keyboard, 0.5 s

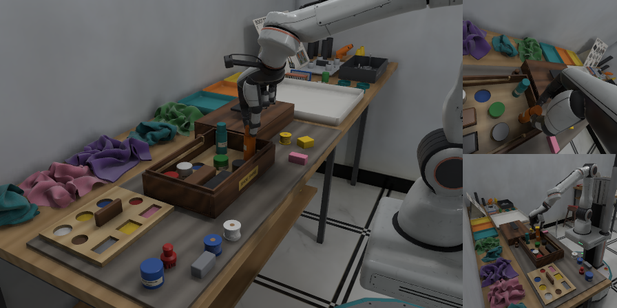R 53 413 1009, 0 100 -2, -26 2 97, 9, tips 22 44 176, 23 86 178, 10 64 89, -14 60 80, -31 60 72. Camera 536, 0 44 90, 100 -1 0

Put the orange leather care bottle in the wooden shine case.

> d1 f3 x9
